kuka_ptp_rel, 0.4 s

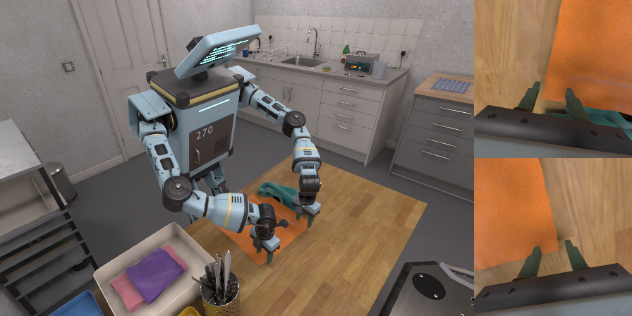R joints 77 22 -88 66 71 -74 -38, 532 -160 791, -1 0 -100, 99 -11 -1, 47. L joints 86 10 -105 54 85 -66 -47, 548 96 789, -1 1 -100, -100 7 1, 50. Torso joints 493. Base. Camera 930 -661 1651, -61 58 -54, 71 70 -4

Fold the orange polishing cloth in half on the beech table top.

R: PTP_REL {A1 -0.05, A2 -0.07, A3 0.01, A4 -0.14, A5 -0.02, A6 0.06, A7 -0.06}
L: PTP_REL {A1 0.00, A2 0.01, A3 0.08, A4 -0.13, A5 0.12, A6 -0.07, A7 -0.22}
L: GRIP(46.6)
